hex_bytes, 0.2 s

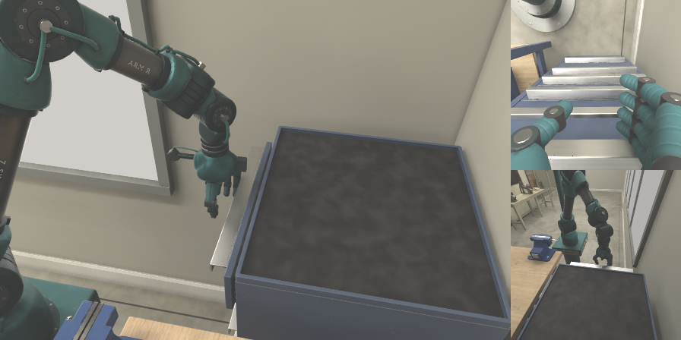R -84 684 741, 0 100 0, 19 0 98, 56, tips 0 -38 145, 35 35 147, 12 36 146, -12 35 147, -35 35 146. Camera 746, 0 63 78, 100 -1 0

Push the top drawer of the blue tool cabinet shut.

70E8007FB8008008008F78008008008008008008008008008008008008008127FF
